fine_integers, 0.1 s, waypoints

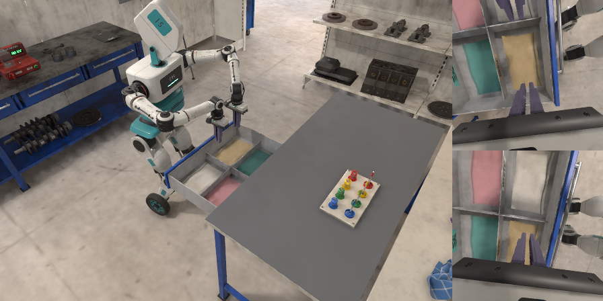R 474 -62 863, 0 0 -100, -98 19 0, 10. L 508 109 864, 1 0 -100, -98 20 -1, 10. Base. Camera 1199 -1258 2052, -36 64 -67, 88 47 -2
47390,-6229,86263,-19926,24269,4,986,50821,10930,86356,-19839,24336,-92,982,0,0,0

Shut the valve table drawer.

47568,-6307,86093,-19906,24255,-26,993,50926,10930,86227,-19854,24347,-69,991,-2562,0,0
